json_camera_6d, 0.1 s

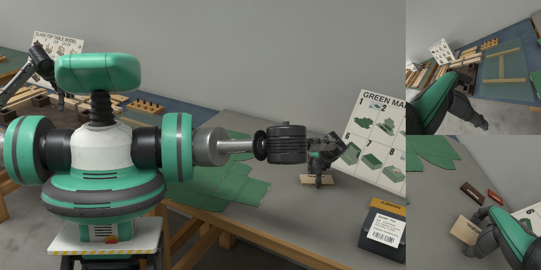R 390 148 1410, 2 87 48, 3 -48 87, 64, tips 15 7 124, 24 86 125, 6 86 125, -10 40 60, -22 40 55. L -486 -120 1444, 2 88 48, 0 48 -88, 96, tips 15 12 123, 21 -106 124, 4 -106 125, -13 -107 122, -28 -104 102. Base. Camera 1629, -2 -88 -48
{"right": {"position": [0.390, 0.148, 1.410], "rotation": [-0.999, 0.005, 0.035, 0.028, -0.485, 0.874], "gripper": 0.064, "thumb": [0.015, 0.007, 0.124], "index": [0.024, 0.086, 0.125], "middle": [0.006, 0.086, 0.125], "ring": [-0.010, 0.040, 0.060], "little": [-0.022, 0.040, 0.055]}, "left": {"position": [-0.486, -0.120, 1.444], "rotation": [1.000, -0.018, -0.006, 0.003, 0.480, -0.878], "gripper": 0.096, "thumb": [0.015, 0.012, 0.123], "index": [0.021, -0.106, 0.124], "middle": [0.004, -0.106, 0.125], "ring": [-0.013, -0.107, 0.122], "little": [-0.028, -0.104, 0.102]}, "base": [0.000, 0.000, 0.000]}

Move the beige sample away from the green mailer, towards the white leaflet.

{"right": {"position": [0.389, 0.135, 1.405], "rotation": [-0.999, 0.005, 0.035, 0.028, -0.485, 0.874], "gripper": 0.076, "thumb": [0.015, 0.002, 0.124], "index": [0.024, 0.091, 0.125], "middle": [0.006, 0.093, 0.125], "ring": [-0.010, 0.041, 0.064], "little": [-0.022, 0.040, 0.056]}, "left": {"position": [-0.486, -0.120, 1.444], "rotation": [1.000, -0.018, -0.006, 0.003, 0.479, -0.878], "gripper": 0.096, "thumb": [0.015, 0.012, 0.123], "index": [0.021, -0.106, 0.124], "middle": [0.004, -0.106, 0.125], "ring": [-0.013, -0.107, 0.122], "little": [-0.028, -0.104, 0.102]}, "base": [0.000, 0.000, 0.000]}
